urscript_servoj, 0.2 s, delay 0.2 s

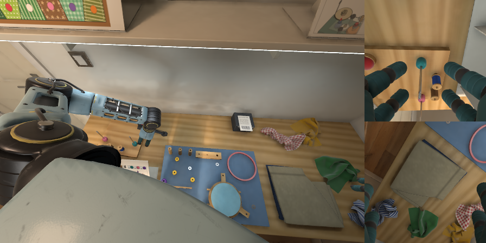R joints 84 94 -86 113 90 -88 -41, 378 -440 413, 0 0 -100, 50 87 0, 112, tips 19 -66 131, 19 66 131, -19 66 131, -19 -66 131. L joints 49 68 -94 113 49 -80 78, 301 360 178, -12 34 -93, -94 -34 0, 40, tips 19 28 131, 19 -28 131, -19 -28 131, -19 28 131. Torso joints 933. Base. Head 29 57. Camera 114 33 840, 47 26 -84, 48 -88 0
servoj([1.4700, 1.6451, -1.4989, 1.9736, 1.5673, -1.5357, -0.7220]) # right
rq_move(0) # right
set_thumb([0.019, -0.066, 0.131]) # right
set_index([0.019, 0.066, 0.131]) # right
set_middle([-0.019, 0.066, 0.131]) # right
set_ring([-0.019, -0.066, 0.131]) # right
servoj([0.8473, 1.1878, -1.6459, 1.9766, 0.8633, -1.3903, 1.3534]) # left
rq_move(163) # left
set_thumb([0.019, 0.028, 0.131]) # left
set_index([0.019, -0.028, 0.131]) # left
set_middle([-0.019, -0.028, 0.131]) # left
set_ring([-0.019, 0.028, 0.131]) # left
set_torso([0.933])
set_base([0.000, 0.000, 0.0000])
set_head([0.4999, 1.0005])

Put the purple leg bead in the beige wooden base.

servoj([1.4705, 1.6458, -1.4985, 1.9734, 1.5683, -1.5362, -0.7228]) # right
servoj([0.8405, 0.8538, -1.6810, 1.9150, 0.8264, -1.5608, 1.5538]) # left
set_middle([-0.019, -0.028, 0.132]) # left
set_ring([-0.019, 0.029, 0.132]) # left
set_head([0.4994, 0.9979])
